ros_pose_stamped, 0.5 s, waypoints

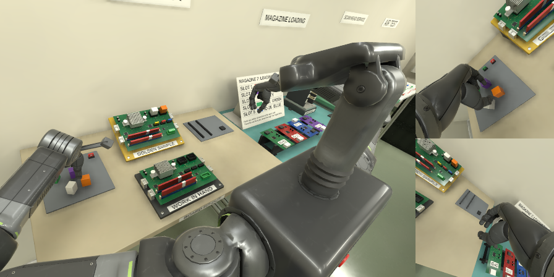R 412 -329 251, 0 0 -100, 100 0 0, 15, tips 15 32 125, 24 61 126, 6 62 125, -10 41 66, -22 39 59. L 543 311 78, 5 0 -100, -99 13 -5, 18, tips 15 -24 124, 15 -70 125, 7 -43 74, -10 -40 66, -21 -39 60. Camera -52 347 638, 58 -56 -59, -59 -79 16
right_pose: {position: {x: 0.4120, y: -0.3293, z: 0.2511}, orientation: {x: -0.706, y: -0.708, z: 0.002, w: 0.000}}
right_gripper: {position: 0.0146}
right_thumb: {thumb_x: 0.0152, thumb_y: 0.0319, thumb_z: 0.1247}
right_index: {index_x: 0.0236, index_y: 0.0612, index_z: 0.1257}
right_middle: {middle_x: 0.0063, middle_y: 0.0616, middle_z: 0.1251}
right_ring: {ring_x: -0.0101, ring_y: 0.0406, ring_z: 0.0655}
right_little: {little_x: -0.0216, little_y: 0.0394, little_z: 0.0594}
left_pose: {position: {x: 0.5430, y: 0.3107, z: 0.0784}, orientation: {x: -0.658, y: 0.752, z: -0.016, w: 0.017}}
left_gripper: {position: 0.0175}
left_thumb: {thumb_x: 0.0149, thumb_y: -0.0242, thumb_z: 0.1242}
left_index: {index_x: 0.0151, index_y: -0.0700, index_z: 0.1248}
left_middle: {middle_x: 0.0065, middle_y: -0.0434, middle_z: 0.0740}
left_ring: {ring_x: -0.0098, ring_y: -0.0400, ring_z: 0.0659}
left_little: {little_x: -0.0212, little_y: -0.0389, little_z: 0.0596}

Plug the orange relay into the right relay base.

right_pose: {position: {x: 0.4119, y: -0.3293, z: 0.2511}, orientation: {x: -0.706, y: -0.708, z: 0.002, w: 0.001}}
right_thumb: {thumb_x: 0.0152, thumb_y: 0.0313, thumb_z: 0.1247}
right_index: {index_x: 0.0243, index_y: 0.0610, index_z: 0.1257}
right_middle: {middle_x: 0.0063, middle_y: 0.0618, middle_z: 0.1251}
right_ring: {ring_x: -0.0101, ring_y: 0.0406, ring_z: 0.0651}
right_little: {little_x: -0.0211, little_y: 0.0390, little_z: 0.0595}
left_pose: {position: {x: 0.5408, y: 0.2987, z: 0.0505}, orientation: {x: -0.655, y: 0.755, z: -0.019, w: 0.014}}
left_gripper: {position: 0.0177}
left_thumb: {thumb_x: 0.0147, thumb_y: -0.0242, thumb_z: 0.1242}
left_index: {index_x: 0.0150, index_y: -0.0698, index_z: 0.1248}
left_middle: {middle_x: 0.0065, middle_y: -0.0436, middle_z: 0.0733}
left_ring: {ring_x: -0.0098, ring_y: -0.0400, ring_z: 0.0656}
left_little: {little_x: -0.0214, little_y: -0.0393, little_z: 0.0592}
